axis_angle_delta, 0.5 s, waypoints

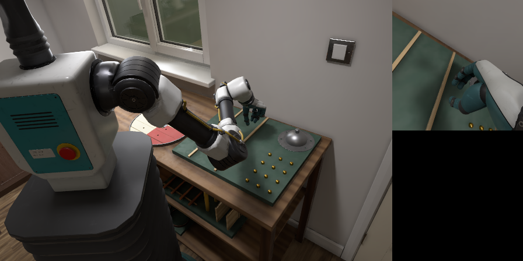R 437 -505 114, -6 7 -100, 65 -75 -9, 22, tips 15 28 124, 24 66 125, 6 66 125, -9 40 66, -21 39 59. Base. Camera -519 -347 814, 79 7 -60, 1 -99 -11

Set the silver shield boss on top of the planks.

position: -4.3 -19.0 -0.3; rotation: -0.32 -0.36 0.88 11.1; gripper: 2.3; thumb: 0.0 0.0 0.0; index: -0.1 0.1 0.0; middle: 0.0 0.0 0.0; ring: 0.0 0.0 0.0; little: 0.0 0.0 0.0
base: 0.0 0.0 0.0
